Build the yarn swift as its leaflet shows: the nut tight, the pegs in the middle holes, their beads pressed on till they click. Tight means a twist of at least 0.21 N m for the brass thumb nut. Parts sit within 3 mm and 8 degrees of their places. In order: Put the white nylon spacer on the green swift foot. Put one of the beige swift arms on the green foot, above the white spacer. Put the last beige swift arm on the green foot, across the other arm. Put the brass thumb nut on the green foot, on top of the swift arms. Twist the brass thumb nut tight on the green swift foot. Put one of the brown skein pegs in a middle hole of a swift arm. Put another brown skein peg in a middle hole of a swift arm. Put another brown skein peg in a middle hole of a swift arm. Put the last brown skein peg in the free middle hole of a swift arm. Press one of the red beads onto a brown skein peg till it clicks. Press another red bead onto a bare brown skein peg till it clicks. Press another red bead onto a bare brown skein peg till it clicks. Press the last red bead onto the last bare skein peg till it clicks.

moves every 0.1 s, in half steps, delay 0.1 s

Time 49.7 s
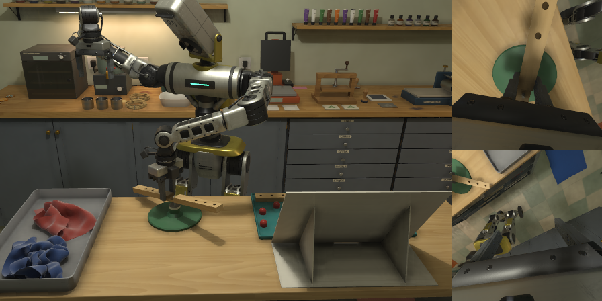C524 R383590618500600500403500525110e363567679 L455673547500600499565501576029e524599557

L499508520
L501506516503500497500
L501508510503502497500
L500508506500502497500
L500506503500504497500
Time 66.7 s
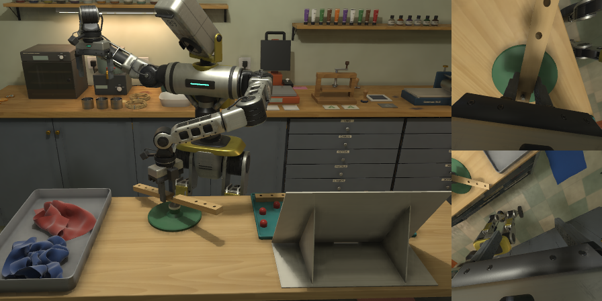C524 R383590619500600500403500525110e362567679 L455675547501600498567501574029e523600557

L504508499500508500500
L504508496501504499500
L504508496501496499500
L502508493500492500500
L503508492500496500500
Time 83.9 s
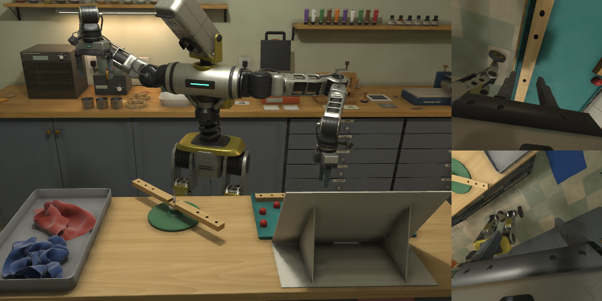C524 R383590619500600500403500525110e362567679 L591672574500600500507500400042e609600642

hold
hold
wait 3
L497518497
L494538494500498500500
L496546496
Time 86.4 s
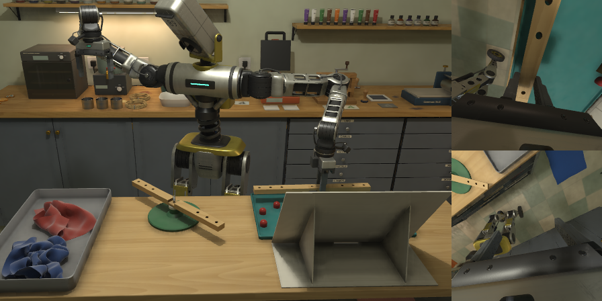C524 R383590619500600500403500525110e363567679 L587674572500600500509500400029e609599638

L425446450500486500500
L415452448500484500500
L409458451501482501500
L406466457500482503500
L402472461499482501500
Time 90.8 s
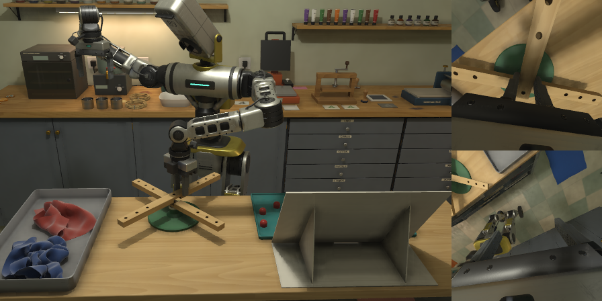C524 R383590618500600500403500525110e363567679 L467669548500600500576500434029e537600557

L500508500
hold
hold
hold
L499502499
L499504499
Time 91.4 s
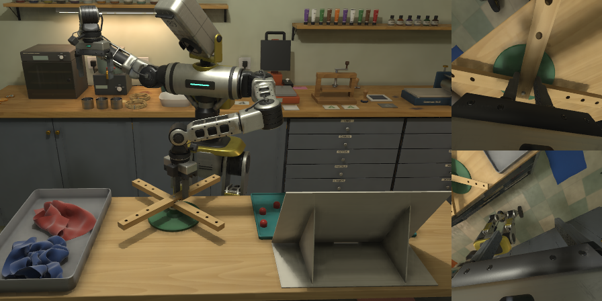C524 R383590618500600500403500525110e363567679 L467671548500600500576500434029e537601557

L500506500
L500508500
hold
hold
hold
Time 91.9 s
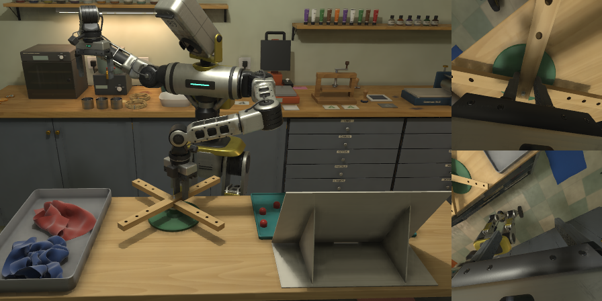C524 R383590619500600500403500525110e363567679 L466672548500600500576500434029e536602557

L501500501
L501496501
L501494501
hold
L500500500
L500506500
L500508500
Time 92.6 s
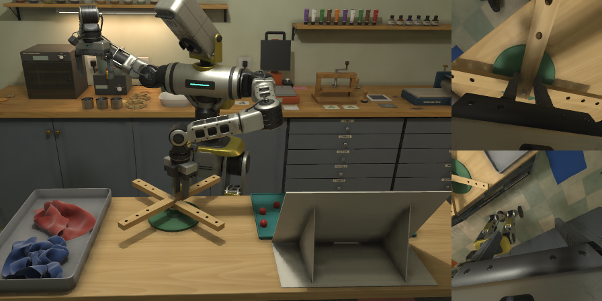C524 R383590619500600500403500525110e363567679 L467672548500600500576500434029e537602557

L500506500
hold
L500502500
hold
hold
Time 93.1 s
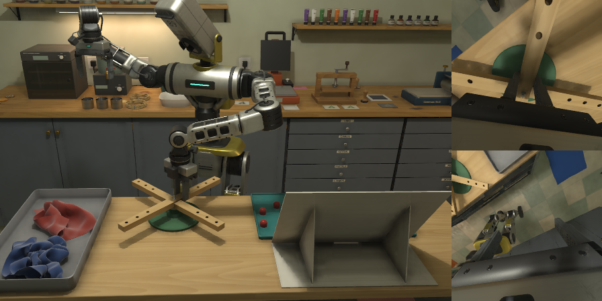C524 R383590618500600500403500525110e363567679 L467673548500600500576500434029e537602557

hold
L500504500
L500508500
L500508500
hold
L500502500
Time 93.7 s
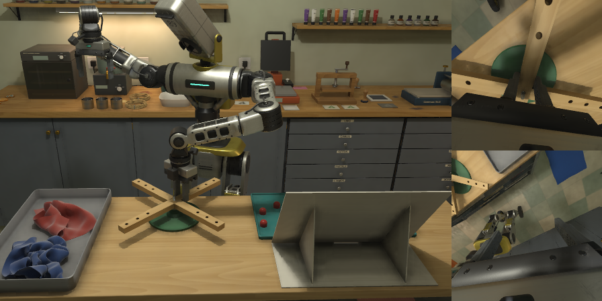C524 R383590619500600500403500525110e363567679 L467674548500600500576500434029e536603557

hold
hold
L500500500
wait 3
L500500500500500500514
L500500500500500500513
hold
hold
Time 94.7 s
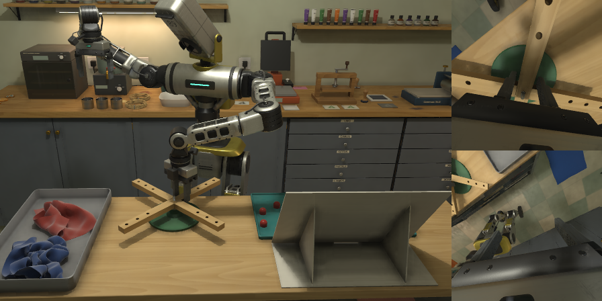C524 R383590619500600500403500525110e363567679 L467674548500600500576500435042e536603557

L500492500
L500470500
L504448502
L518442502500504500500
L541450502500506500500
L573474505500510500500
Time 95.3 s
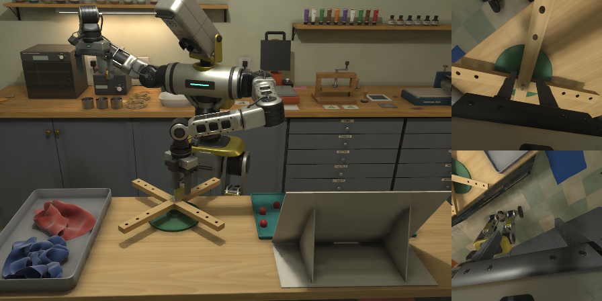C524 R383590619500600500403500525110e363567679 L468665548500600500575500434042e539599557

L597494507501512499505
L609502507501514499500
L607502506500516500500
L607502506500516500497
L609502504501514499500
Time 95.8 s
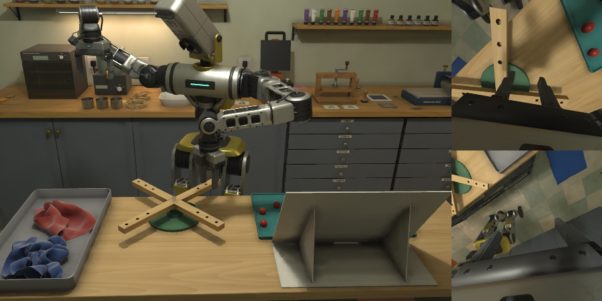C524 R383590618500600500403500525110e363567679 L492662549500600500567500426047e563597562

L609502501501514499500e593494558
L608500500500514500500
L609500501500514500500
L609502501501514499500
L609502504501514499500
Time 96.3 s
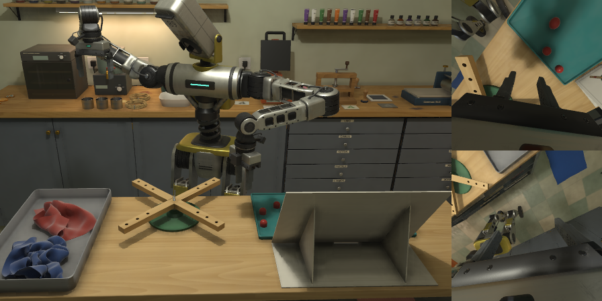C524 R383590619500600500403500525110e363567679 L521662550499600500556500417044e588596578

L607502506501514499500
L607502508499514499500
L606502510499516499500
L606504513500516500500
L607504514501514499500
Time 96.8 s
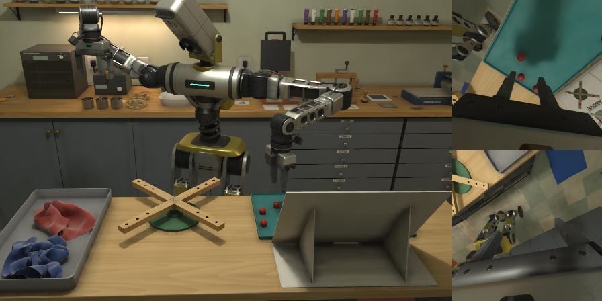C524 R383590619500600500403500525110e363567679 L550663552500600500545500411044e603598600

L609504516501514499500
L607504517500514500500
L606506515499514499500e511506567
L607508514499516499500e506506558
L606508513501516499500e504508548
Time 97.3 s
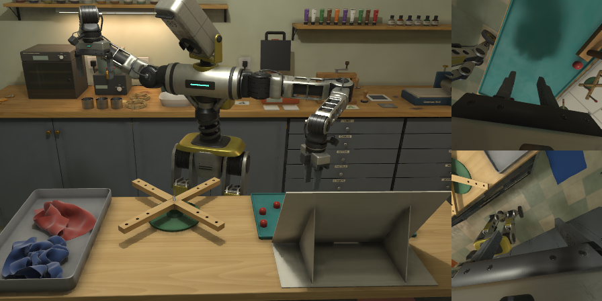C524 R383590619500600500403500525110e363568679 L579664556500600500533500405044e609599621

L607510511501514499500
L607512511500514500500
L606512510500514500500
L606516510499516499500
L604518508499516499500e500504497
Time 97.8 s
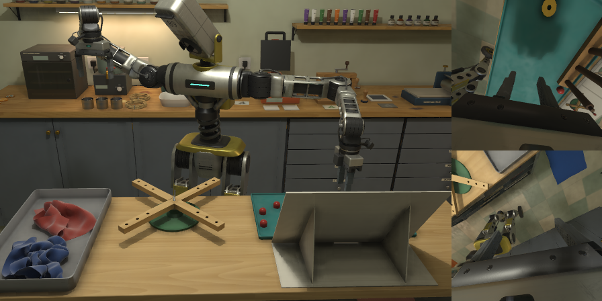C524 R383590619500600500403500525110e363567679 L607667559499600500520500402044e610600630

L602520508501514499500e499504490
L592518507501512499500e499502482
L576516505499510499500e499502482
L558514503499508499500
L541510502499506499500
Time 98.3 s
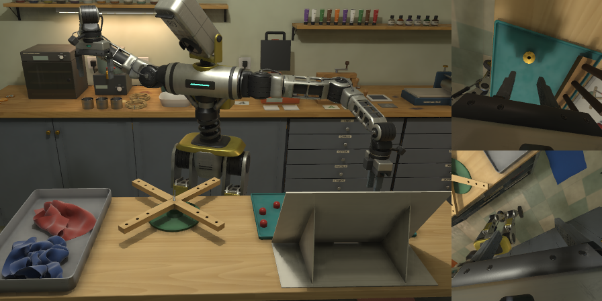C524 R383590618500600500403500525110e363567679 L633672561499600500508500400044e610600627

L525506501
hold
L503500500
hold
hold
hold
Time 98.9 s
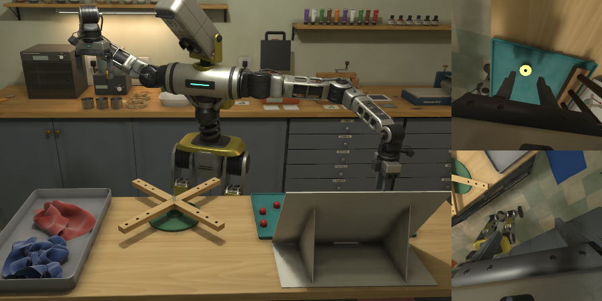C524 R383590619500600500403500525110e363567679 L639673561500600500505500400044e609600625

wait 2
L497518503500506500500
L496538504500508500500
L496546501500506500500
L497544500500504500500
L497536500
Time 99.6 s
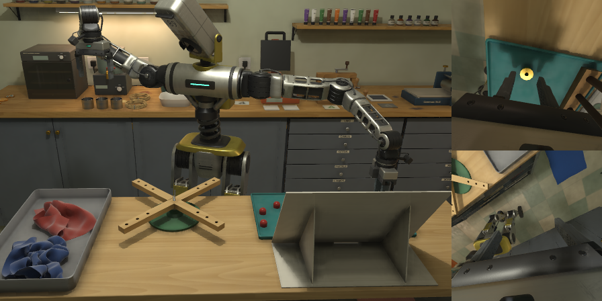C524 R383590619500600500403500525110e363567679 L638681561500600500501500400044e609600623

L500528500
L500516500
hold
hold
L500500500500500500460
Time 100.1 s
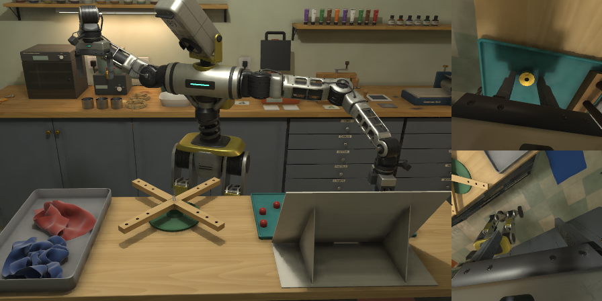C524 R383590619500600500403500525110e363567679 L638686562500600500500500400044e609600620

L500500500500500500460
L501500499500500500464
hold
L500500500
hold
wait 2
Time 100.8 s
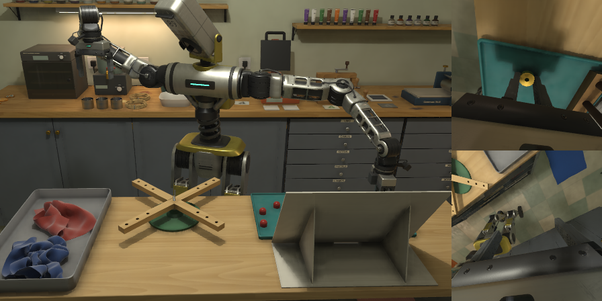C524 R383590619500600500403500525110e363567679 L638686561500600500500500400027e609600620

L499472501
L492446500
L466432496e503504538
L438434493
L420436491500502500500
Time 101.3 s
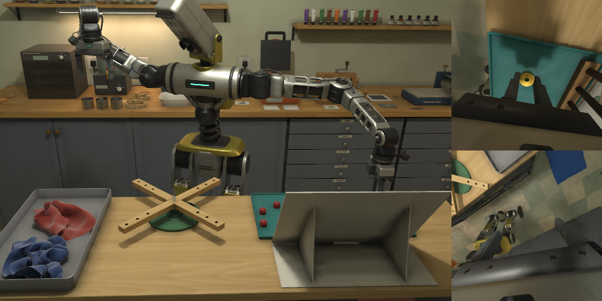C524 R383590619500600500403500525110e363567679 L631673561500600499500499400027e610600628

L410442489
L404448489
L400452488e500500500
L397458487501502501500e499506487
L394464487
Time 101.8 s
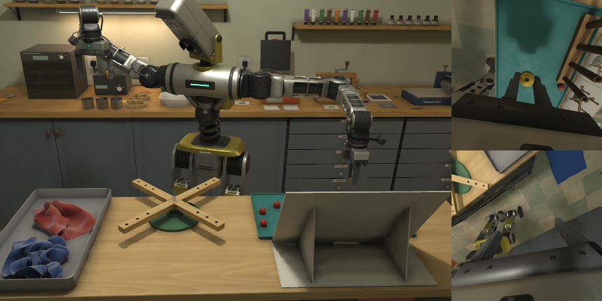C524 R383590619500600500403500525110e363567679 L608660558501600499499499400027e610600631

L393470486
L391474487
L390478486501502501500
L390484486
L390488486
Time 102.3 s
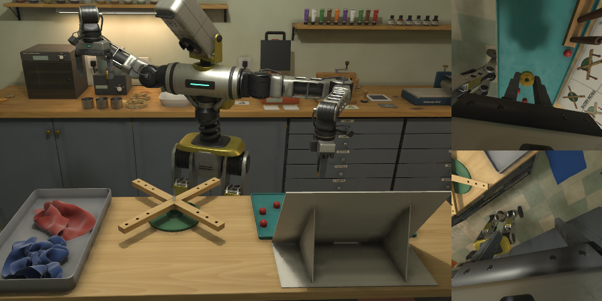C524 R383590619500600500403500525110e363567679 L580653555501600500498500400027e609599622

L390490486
L390494486499502501500
L389498487
L389500487
Re500500500 L389500487e454486411
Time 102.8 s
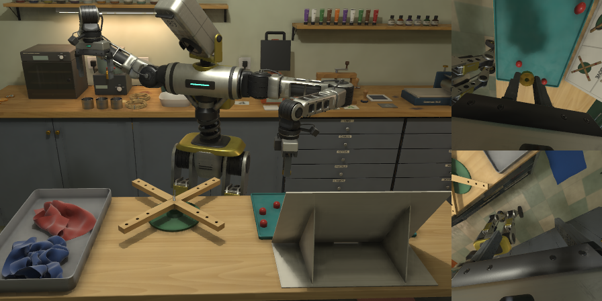C524 R383590619500600500403500525110e363567679 L550651551501600500497500400027e604597603

L389502487501502501500
L391502487
L390506489
L390508489
L390510489499502501500e416492429
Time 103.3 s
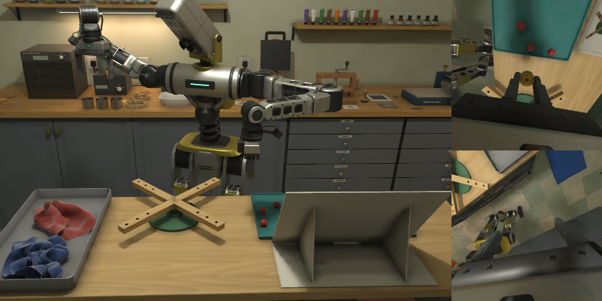C524 R383590619500600500403500525110e363567679 L518653548500600501496501400027e584595575

L389512487e410498434
L390514486e402502441
L391518487500502500500
L393520489
L391520487
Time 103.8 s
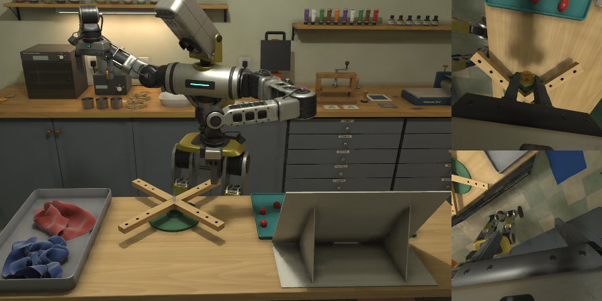C524 R383590618500600500403500525110e363567679 L492656545501600501495501400027e564595562

L396522486
L403522488
L418520489499502501500
L435516493
L455510493
